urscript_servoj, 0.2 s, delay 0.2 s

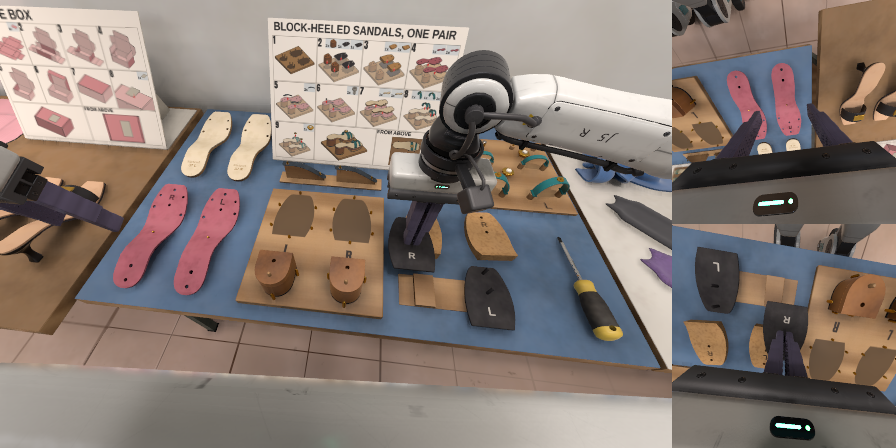R joints 84 36 -83 112 -93 95 -100, 401 -123 71, -1 0 -100, 7 100 0, 5. L joints 128 97 -111 130 89 -92 30, 357 399 148, 27 -1 -96, 6 100 0, 85. Torso joints 359. Head 3 55. Camera 142 3 467, 57 3 -82, 5 -100 0
servoj([1.4614, 0.6279, -1.4557, 1.9587, -1.6215, 1.6566, -1.7523]) # right
rq_move(246) # right
servoj([2.2265, 1.6921, -1.9360, 2.2673, 1.5578, -1.6064, 0.5198]) # left
rq_move(86) # left
set_torso([0.359])
set_head([0.0481, 0.9578])

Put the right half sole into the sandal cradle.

servoj([1.4896, 0.3873, -1.4688, 1.6368, -1.6392, 1.6492, -1.8335]) # right
rq_move(247) # right
servoj([2.2283, 1.6921, -1.9341, 2.2660, 1.5607, -1.6086, 0.5189]) # left
